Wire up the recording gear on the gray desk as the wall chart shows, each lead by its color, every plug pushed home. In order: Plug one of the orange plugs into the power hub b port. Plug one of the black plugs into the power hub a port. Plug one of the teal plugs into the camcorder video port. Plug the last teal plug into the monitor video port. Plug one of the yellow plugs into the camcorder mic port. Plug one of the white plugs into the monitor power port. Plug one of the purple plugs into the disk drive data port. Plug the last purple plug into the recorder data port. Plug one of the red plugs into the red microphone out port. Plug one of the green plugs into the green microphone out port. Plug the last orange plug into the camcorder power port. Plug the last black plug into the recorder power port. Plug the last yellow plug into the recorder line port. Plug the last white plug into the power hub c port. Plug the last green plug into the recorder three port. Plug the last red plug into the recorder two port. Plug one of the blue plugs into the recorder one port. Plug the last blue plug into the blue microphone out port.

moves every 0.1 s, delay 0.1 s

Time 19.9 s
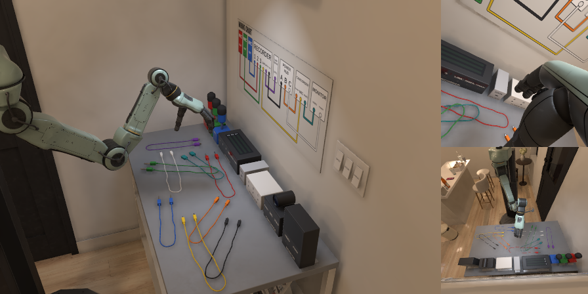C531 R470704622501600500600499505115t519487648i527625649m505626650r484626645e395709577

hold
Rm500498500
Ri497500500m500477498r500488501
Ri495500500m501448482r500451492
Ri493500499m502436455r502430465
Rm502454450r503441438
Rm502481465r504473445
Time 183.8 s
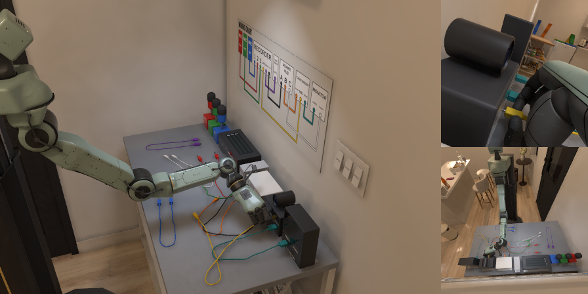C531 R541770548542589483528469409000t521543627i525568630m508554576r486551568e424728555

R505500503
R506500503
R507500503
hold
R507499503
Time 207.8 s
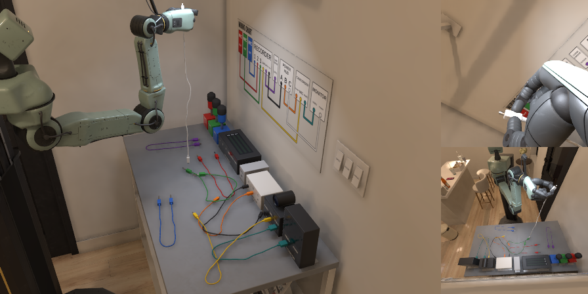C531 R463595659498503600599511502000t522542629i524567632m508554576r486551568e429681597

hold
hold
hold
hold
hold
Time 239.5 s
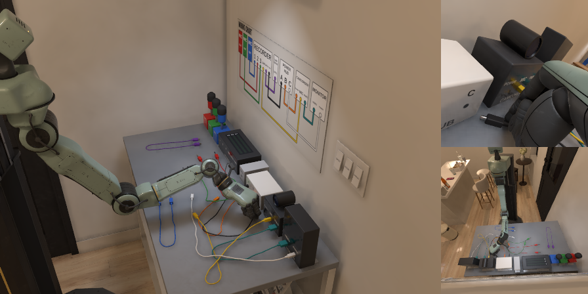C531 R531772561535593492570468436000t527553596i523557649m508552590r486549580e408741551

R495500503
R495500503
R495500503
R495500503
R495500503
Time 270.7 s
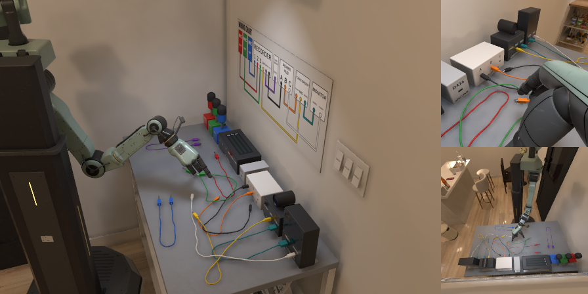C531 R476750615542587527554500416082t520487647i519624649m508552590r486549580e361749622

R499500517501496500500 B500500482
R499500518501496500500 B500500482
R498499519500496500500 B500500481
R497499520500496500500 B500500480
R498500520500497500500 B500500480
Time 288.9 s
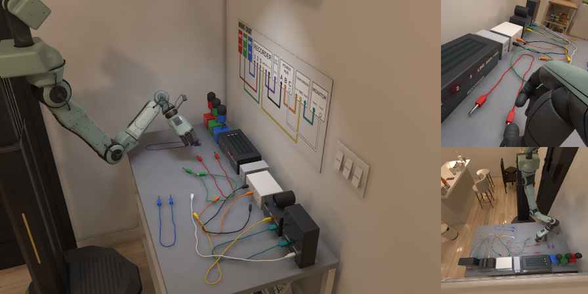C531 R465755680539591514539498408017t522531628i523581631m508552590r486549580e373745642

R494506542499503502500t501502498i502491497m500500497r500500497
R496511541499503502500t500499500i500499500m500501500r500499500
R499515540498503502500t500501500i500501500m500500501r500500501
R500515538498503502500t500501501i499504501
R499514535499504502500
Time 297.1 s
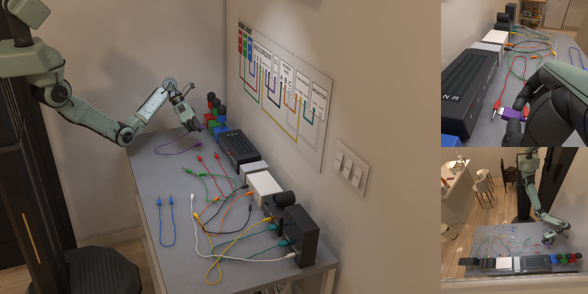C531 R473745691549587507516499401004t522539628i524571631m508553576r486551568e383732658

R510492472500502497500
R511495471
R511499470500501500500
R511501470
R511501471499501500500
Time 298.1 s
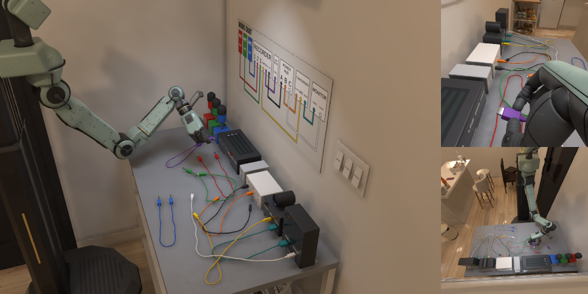C531 R485743657551586505512499401004t522539628i524571631m508553576r486551568e387739642

R511501470499501501500t503517492m500501500r500501499
R511501470
R511501470500501500500
R511503471500501500500
R511506472
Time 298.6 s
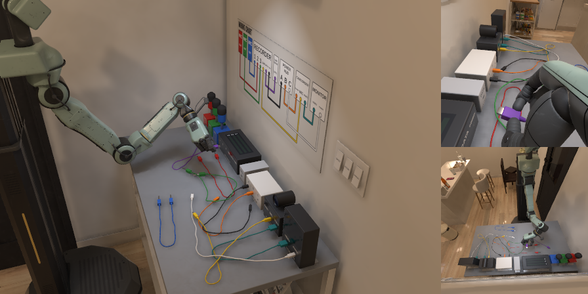C531 R491744641550586504510499401005t522539628i524571631m508554576r486552567e389740635

R512510474499498502500
R513514477498496505500
R515517479498495505500
R516519480499494505500
R515520480499494505500
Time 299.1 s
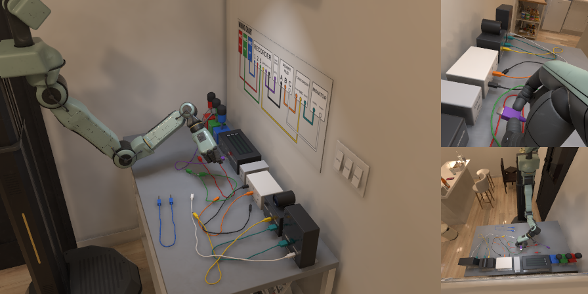C531 R497750628545589505515498401005t522539628i524571631m508554576r486552567e391741628

R515520481498494505500
R515521484498495505500
R515522488499495504500
R513522493499497502500
R510520498
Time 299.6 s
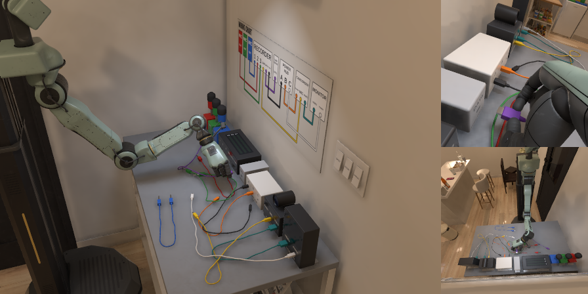C531 R506764618534594507527497404005t522539628i524571631m508554576r486552567e395739622

R507514501500500500500
R504509502
R502504501
hold
hold
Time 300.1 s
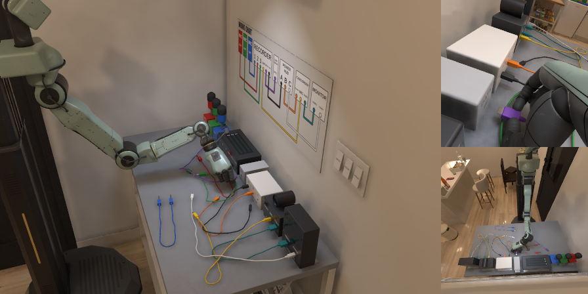C531 R509770619533594507527497404005t522539628i524571631m508554576r486552567e396738622

hold
hold
R501500501
R502500501500499500500
R503499501
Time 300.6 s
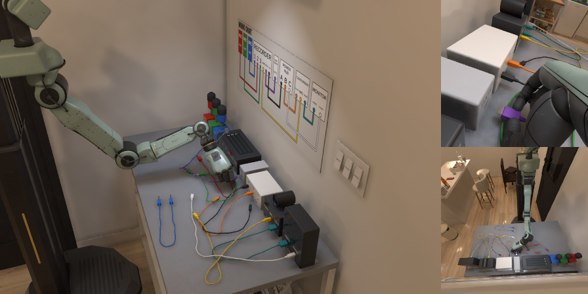C531 R509770619534594507527497404005t522539628i524571631m508554576r486552567e396738622

R504499501
R505499501500499500500
R504499501
R504498501
R504498502500499499500
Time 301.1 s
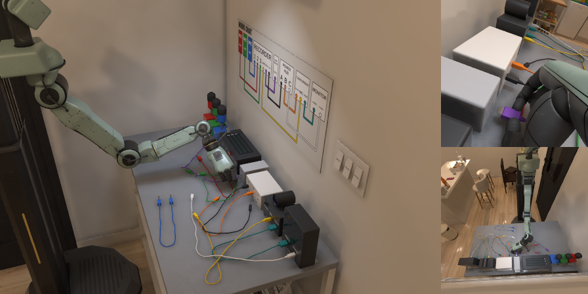C531 R512770619533594507529497404005t522539628i524571631m508554576r486552567e398737622

R503499502
R502500501
R502499500
R501500500
R501500500
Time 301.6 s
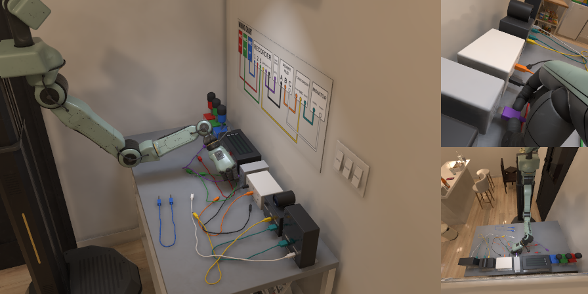C531 R513769620534594507529497404005t522539628i524571631m508554576r486552567e399736623

R502500501
R502500501
R502500501
R502499501
hold
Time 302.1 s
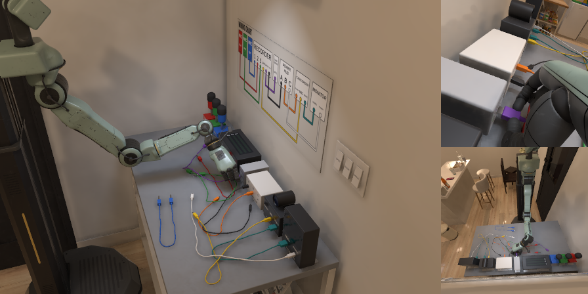C531 R514769620534594507529497404005t522539628i524571631m508554576r486552567e400736623

R502500500
R503500501
hold
R500500500
Rt504516492
hold
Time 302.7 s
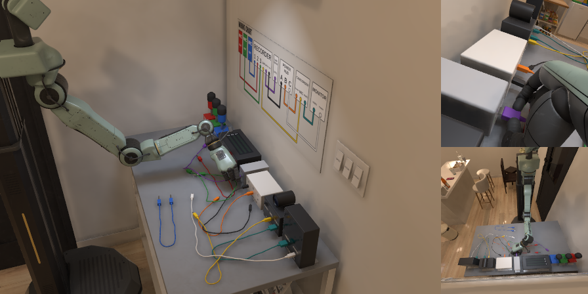C531 R515769620534594507529497404005t522539628i524571631m508554576r486552567e400735623

hold
hold
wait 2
R501500500
R502500500
R503499501
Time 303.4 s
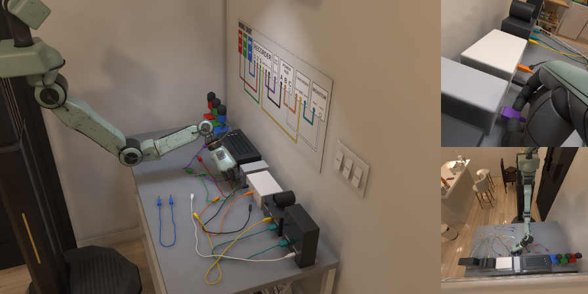C531 R515769620534594507530497405005t523539628i524571631m508554576r486552567e400735623

R503499501
R503499501
R504500501
R504500502
R504499502
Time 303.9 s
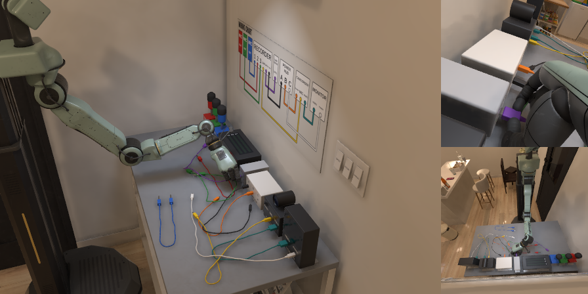C531 R515769620534594507529497404005t522539628i524571631m508554576r486552567e401735623

R505500502
R505500502
R505500502
R505500503
R505500503
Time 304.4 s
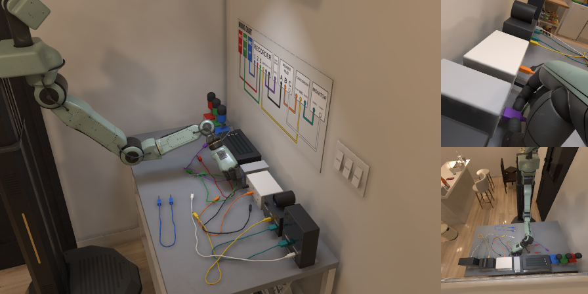C531 R516769621534594507529497404004t522539627i524571631m508554576r486552567e402734624

R505501502
R505500502
R506500502
R507500503
hold
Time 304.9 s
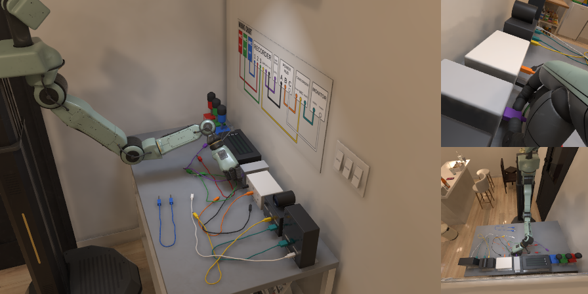C531 R517769621534594507529497404004t522539627i524571631m508554576r486552567e402734624

R507500503
hold
Rt503516493
hold
hold
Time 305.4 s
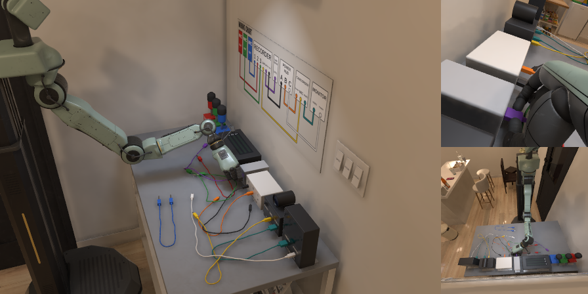C531 R517769621534594507529497404004t520539627i524571631m508554576r486552567e403733624

R504500502
R503500501
R501500501
R499500500
R498500500
R497500499
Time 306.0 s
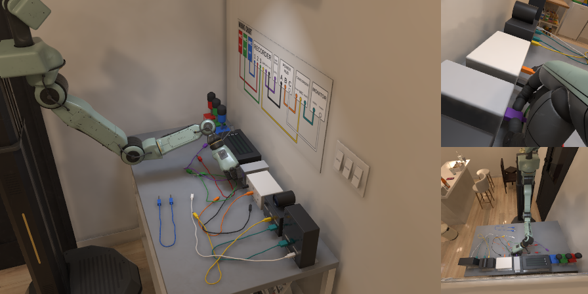C531 R517769621534594507529497404004t521539628i524571631m508554576r486552567e402734624

R497500499
R497500499500500501500
hold
R498500499
hold
hold
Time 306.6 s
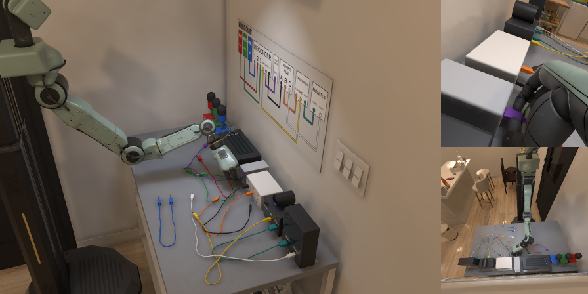C531 R517769621534594508530497405004t522540628i524571631m508554576r486552567e402734624

R499499500
hold
hold
hold
R500499500
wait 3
Rt502514493i503485491
Rt501506497i501493496
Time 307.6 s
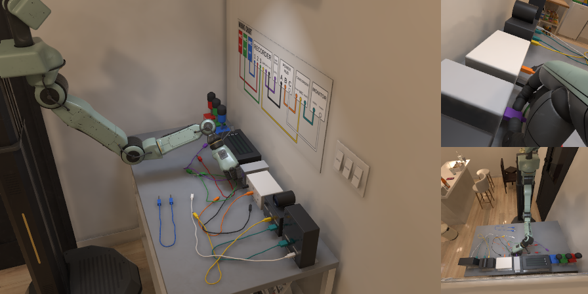C531 R517769621533594507529497404004t522540628i524571631m508554576r486552567e403734624

Rt500499500i499500500
Ri500501500
R499500500t500499500i500501500
Ri500501500
Rt500498500i500501500
Rt500494500i499506499m500499502r500499502
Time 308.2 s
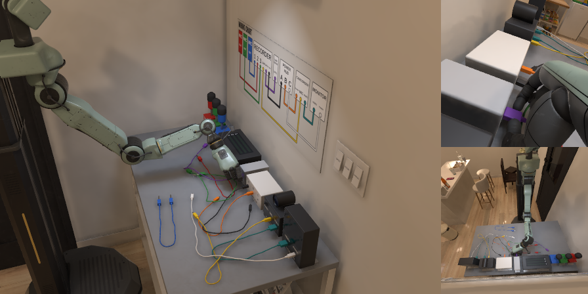C531 R517769621533594508530497405007t521538628i524573631m508554576r486552567e402734624

Rt501492501i499508499m500499506r500498506
Rt501496501i499505500m500500507r500497508
Rt501501501i500502500m500500507r500498508
Rm500500507r500499506
Rm500499506r500500504
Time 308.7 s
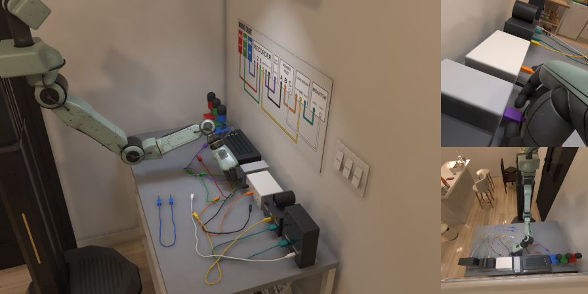C531 R517769621533594508530497405016t522531629i523580631m508553583r486548575e402734624

hold
hold
R497496499m500500501r500500501
R493490498
R489483498
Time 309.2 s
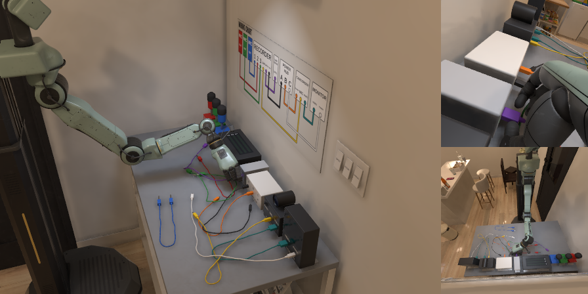C531 R516768621533594508530497404014t522533629i523580631m508552589r486548579e402734624

R485478501500499500500
R481481512500496500500
R479487523500492500500
R477493531501490500500
R476496534501489499500
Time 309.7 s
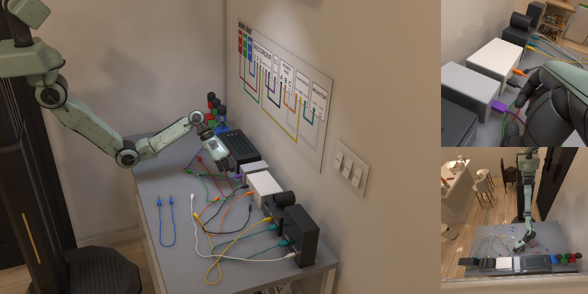C531 R506758628534594511537497407014t522533629i523580631m508552590r486548580e396738624

R476497535501489499500
R476496536501489500500
R476496535501489500500
R476497535501489500500
R478499536500489500500
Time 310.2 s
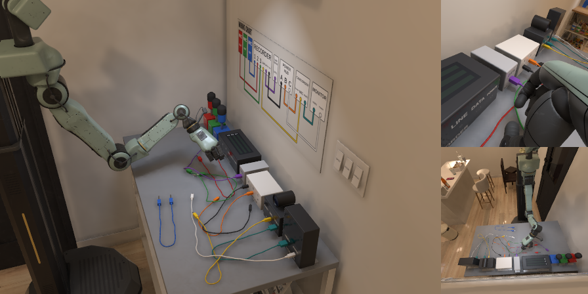C531 R492756648532593519556498417014t522533629i523580631m508552590r486548580e385744628

R480501536500489500500
R485505537500489500500
R490508539500488500500
R491510541500488501500
R491509541500488501500
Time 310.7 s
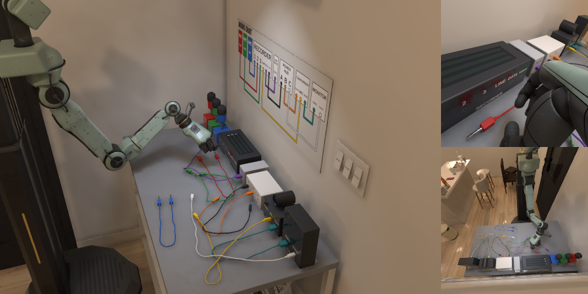C531 R484758667528593524571497430014t522533629i523580631m508552590r486548580e378747632

R491509540500488500500
R491509540500488500500
R491510541499488501500
R492510539499489501500
R494514530500491500500
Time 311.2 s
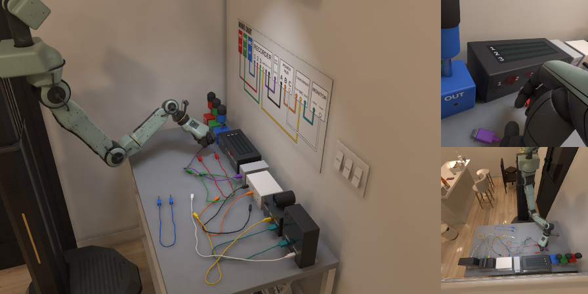C531 R478764692520594528586497450014t522533629i523580631m508552590r486548580e376746637

R495517519501494500500
R497516508
R500512501
R500507499
hold
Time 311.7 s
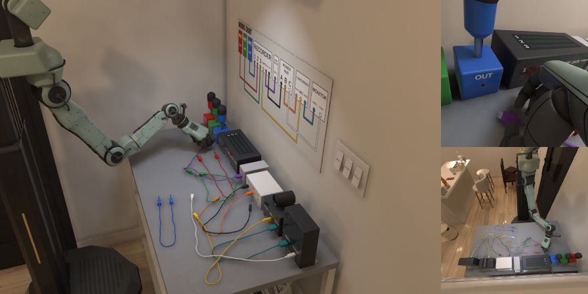C531 R476772700517594529590497456014t522533629i523580631m508552590r486548580e375746639

hold
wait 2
R501500500
R502501500
R502503501
R502504501
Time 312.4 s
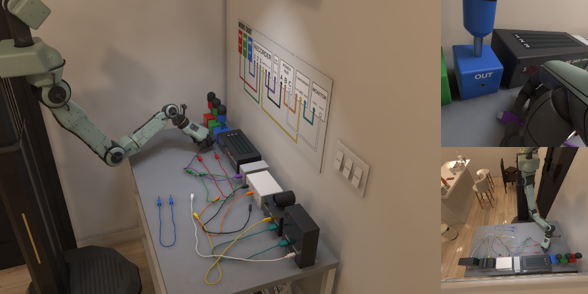C531 R476772700518594530590497456014t522533629i523580631m508552590r486548580e375746639

R502504500
R501505500
R500505500
R500505500
R500505500
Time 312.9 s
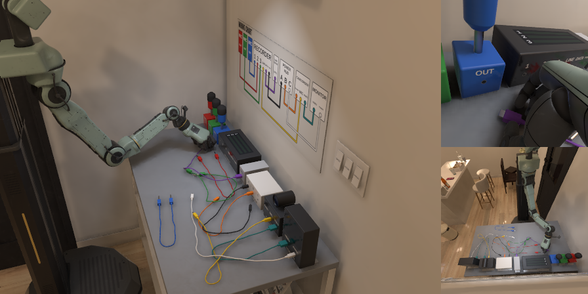C531 R477775700518594530590497456014t522533629i523580631m508552590r486548580e375746639

hold
R500501500
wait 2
Rt500502500i500498500
Rt500505500i501495500
hold
Ri500495500
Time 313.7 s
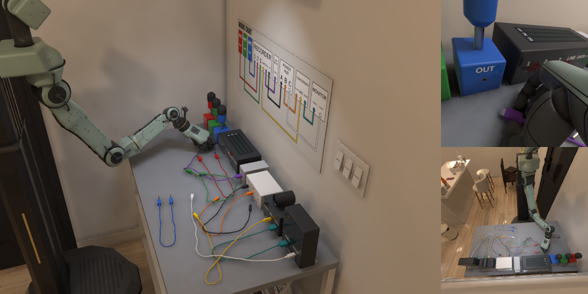C531 R477776700518594530590497456011t523535629i524578631m508552590r486548580e375746638

Ri500495500
Ri500495500
R500501499t500497500i500499500
Rt500504497i501494497m500500498r500500498
R500502500t501512494i502489494m500500496r500500496
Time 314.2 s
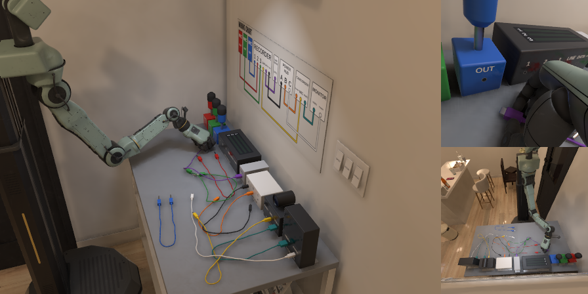C531 R477776700518594530590497456006t523537629i524572631m508552590r486548580e375746638

Rt502516492i503485492
Rm500500496r500500496
Rt502517493i503484492m500500496r500500497
R500501500m500500496r500500497
Rm500500496r500501497
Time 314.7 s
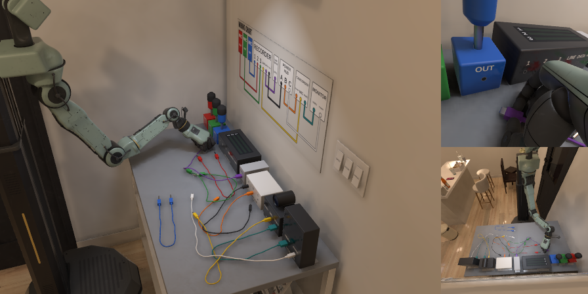C531 R477776700518594530590497456004t523539628i524571630m508553584r486548575e375746638

Rm500500496r500501497
hold
Ri503484491m500500497r500501497
hold
Rm500501498r500501498
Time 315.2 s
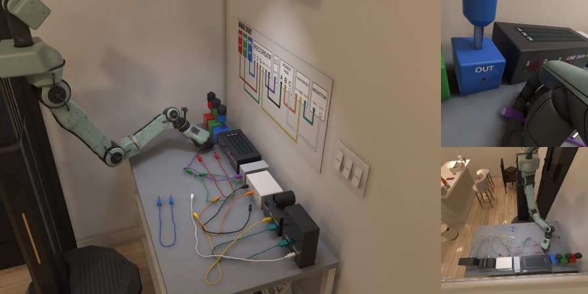C531 R477776700518594530590497456004t523539628i524571631m508553578r486550570e375746638

hold
hold
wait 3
R500496500
R500490500
R500479499
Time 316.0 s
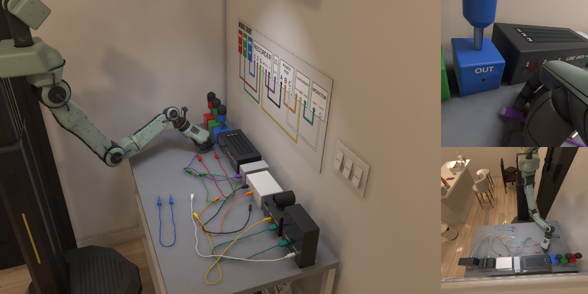C531 R477775700518594530590497456004t523539628i524571631m508554576r486551568e375746638

R498471496
R496465491504502497500
R494463486508504495500
R493462482509505495500
R493463480510506495500
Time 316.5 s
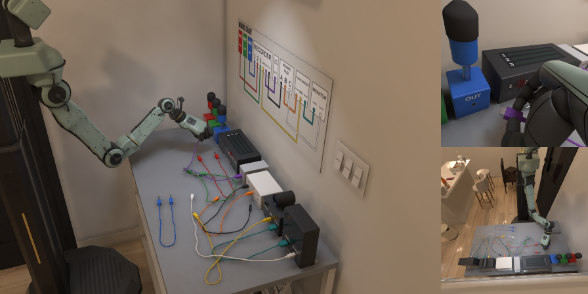C531 R475757695524590536588496452004t523539628i524571631m508554576r486551568e374747637

R493464480510506495500
R492464481510505495500
R492463481510505494500
R494463480509506494500
R496464479509507495500
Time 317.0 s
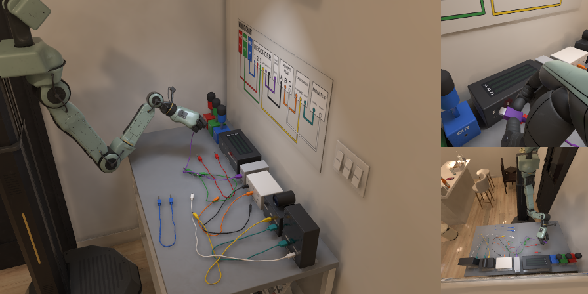C531 R472736685538578549582497442004t523539628i524571631m508554576r486551568e370750632

R497466478508507494500
R500466477507508494500
R502466475507508494500
R503466475507509493500
R503467475507509493500
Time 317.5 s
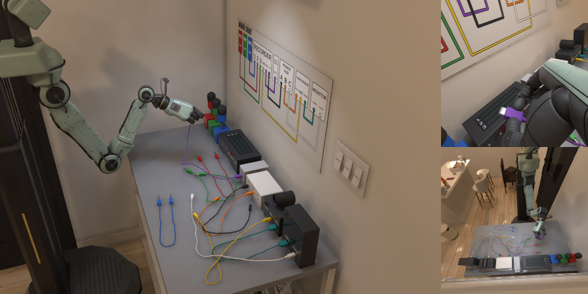C531 R472716672554565553572497431004t523539628i524571631m508554576r486551568e372750630

R503469475507509494500
R504473474506509494500
R509482471504510496500
R514492468502512499500
R517500466500512500500
